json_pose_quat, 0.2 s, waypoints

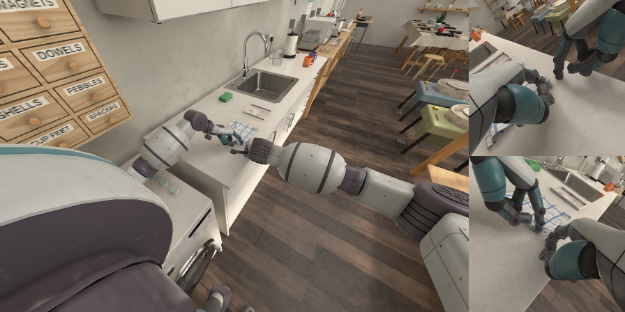R 594 267 914, 4 14 -99, 92 38 9, 0, tips 45 96 117, 40 136 150, 8 50 80. L 600 401 919, 3 -13 -99, -92 37 -8, 0, tips 44 -96 117, 40 -136 150, 7 -50 80. Head 33 49. Camera 110 43 1534, 55 36 -75, 54 -84 0
{"right": {"position": [0.594, 0.267, 0.914], "rotation": [0.020, -0.554, -0.829, -0.068], "gripper": 0.000, "thumb": [0.045, 0.096, 0.117], "index": [0.040, 0.136, 0.150], "middle": [0.008, 0.050, 0.080]}, "left": {"position": [0.600, 0.401, 0.919], "rotation": [0.023, 0.556, -0.828, 0.065], "gripper": 0.000, "thumb": [0.044, -0.096, 0.117], "index": [0.040, -0.136, 0.150], "middle": [0.007, -0.050, 0.080]}, "head": [0.576, 0.849]}

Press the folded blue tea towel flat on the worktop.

{"right": {"position": [0.594, 0.268, 0.914], "rotation": [0.021, -0.554, -0.829, -0.067], "index": [0.040, 0.136, 0.149], "middle": [0.008, 0.049, 0.080]}, "left": {"position": [0.600, 0.400, 0.921], "rotation": [0.024, 0.556, -0.828, 0.063], "thumb": [0.045, -0.096, 0.117], "middle": [0.007, -0.049, 0.080]}}
